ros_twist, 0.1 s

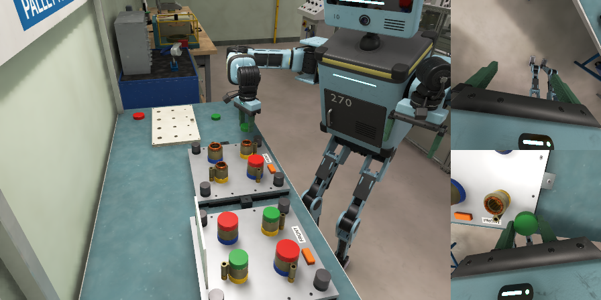R 470 -246 1007, -1 -1 -100, -15 -99 1, 46. L 373 294 1127, 0 0 -100, 0 -100 0, 110. Base. Camera 1248 476 1589, -57 -62 -55, -73 68 0

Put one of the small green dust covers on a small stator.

right_twist: {linear: {x: 0.112, y: 0.119, z: -0.018}, angular: {x: 0.00, y: 0.00, z: 0.00}}
right_gripper: {position: 0.036}
left_twist: {linear: {x: 0.000, y: 0.000, z: 0.000}, angular: {x: 0.00, y: 0.00, z: 0.00}}
left_gripper: {position: 0.110}
cmd_vel: {linear: {x: 0.000, y: 0.000}, angular: {z: 0.00}}
